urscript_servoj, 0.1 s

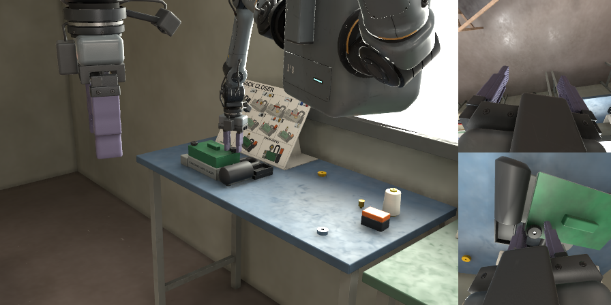R joints 22 105 -109 88 -3 16 38, 12 -712 925, 0 0 -100, 72 -70 0, 36. L joints 139 35 -139 78 -84 41 118, 541 374 1353, 0 0 -100, 0 -100 0, 94. Torso joints 578. Base. Camera 587 1011 1550, -29 -90 -33, -95 31 1
servoj([0.3778, 1.8321, -1.9028, 1.5319, -0.0601, 0.2840, 0.6676]) # right
rq_move(156) # right
servoj([2.4255, 0.6082, -2.4270, 1.3596, -1.4672, 0.7075, 2.0578]) # left
rq_move(0) # left
set_torso([0.578])
set_base([0.000, 0.000, 0.0000])

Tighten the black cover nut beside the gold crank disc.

servoj([0.2919, 1.8283, -1.8467, 1.5355, -0.0283, 0.2834, 0.1941]) # right
set_base([0.000, 0.000, -0.0003])
